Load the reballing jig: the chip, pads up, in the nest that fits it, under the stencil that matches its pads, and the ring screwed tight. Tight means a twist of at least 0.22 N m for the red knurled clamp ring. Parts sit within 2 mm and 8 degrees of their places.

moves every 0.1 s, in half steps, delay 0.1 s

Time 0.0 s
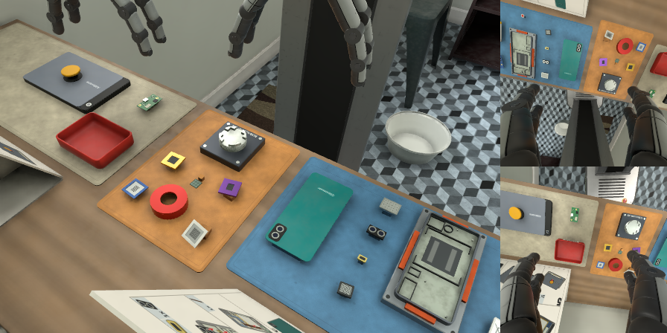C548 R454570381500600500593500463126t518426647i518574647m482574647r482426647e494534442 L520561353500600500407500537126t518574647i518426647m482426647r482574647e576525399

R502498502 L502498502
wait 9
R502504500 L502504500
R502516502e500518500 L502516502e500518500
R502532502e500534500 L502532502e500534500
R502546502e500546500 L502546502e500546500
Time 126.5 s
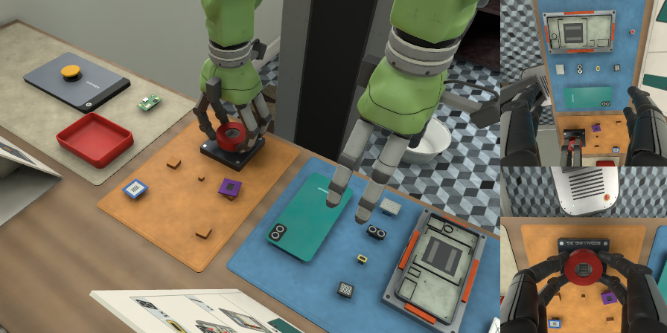C548 R498614375500600500581500442040t519472646i518528646m482528646r482471646e496575449 L545587332500600500440500420126t518574647i518426647m482426647r482574647e580551395

R500500500500570500500
R500502500500568500500
R500502500500568500500
R500500500500568498500
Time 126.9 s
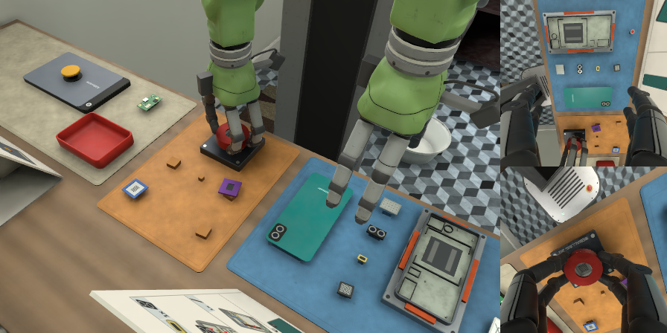C548 R498614375500600500544500410040t519472646i518528646m482528646r482471646e496577449 L544587332500600500440500420126t518574647i518426647m482426647r482574647e580551395

R500500500500568498500
R500500500500568500500
R500502500500568500500
R500502500500568500500
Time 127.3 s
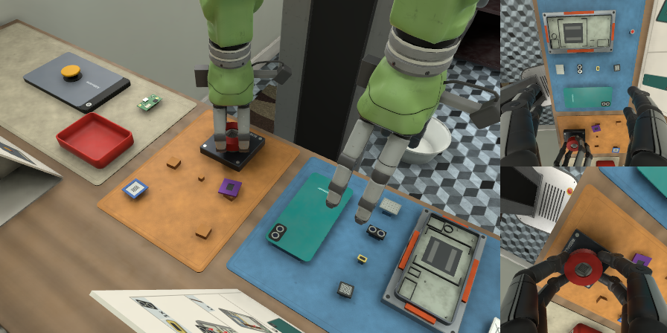C548 R498614375500600500503500400040t519472646i518528646m482528646r482471646e496578448 L544587332500600500440500420126t518574647i518426647m482426647r482574647e580551395

R500500500500568500500
R500500500500568500500
R500500500500568500500
R500500500500568500500
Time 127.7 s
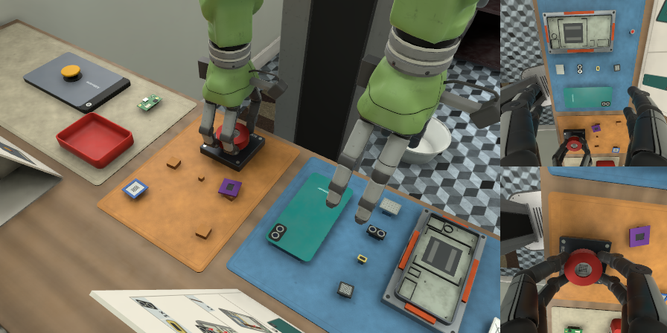C548 R498614375500600500451500413040t519472646i518528646m482528646r482471646e496579447 L544587332500600500440500420126t518574647i518426647m482426647r482574647e580551395

R500500500498554500500
R500500502498528500500
Ri501484496m501485496r501517495
hold
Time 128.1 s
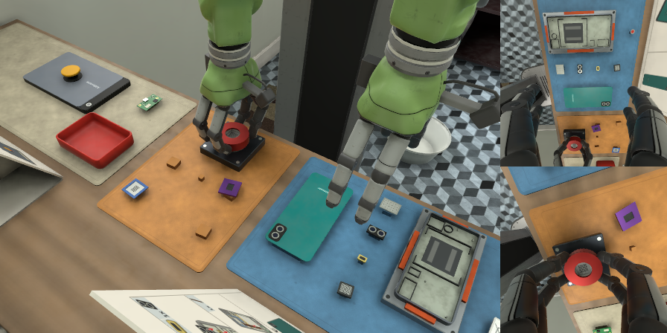C548 R498614376500600500426500432040t519472646i518528646m482528646r482471646e496580447 L544587332500600500440500420126t518574647i518426647m482426647r482574647e580551395

hold
Rt500505499i501492498m501492498r501509498
Rt500499500i500499500m500499500r500500501
R502500500i500501500m500501500r500499500
Rt500499500i500502500m500502500r500499500
Rt500498500i500502500m500502500r500499500
Rt500497500i500503500m500502500r500498500
Rt500492500i500507500m500508500r500492500
